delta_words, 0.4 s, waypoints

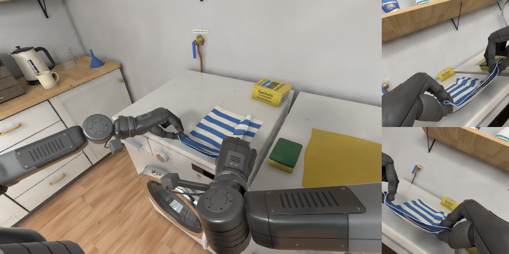R 59 366 321, 5 79 62, 38 -59 71, 0, tips 14 39 125, 24 50 126, 7 51 126, -10 40 61, -21 39 55. L -70 366 418, 60 78 14, -66 59 -46, 0, tips 15 -39 126, 23 -50 125, 8 -49 127, -10 -43 56, -22 -42 51. Head 36 32. Camera 426, -6 63 77, 100 9 0

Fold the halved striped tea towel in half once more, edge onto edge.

R right 1 up 6 away 2 tipaway 0t502522491i497490496m498491495r500501496l500501497 L right 1 up 5 away 1t502477491i499508496m497511493r500500500l500500500 E500500
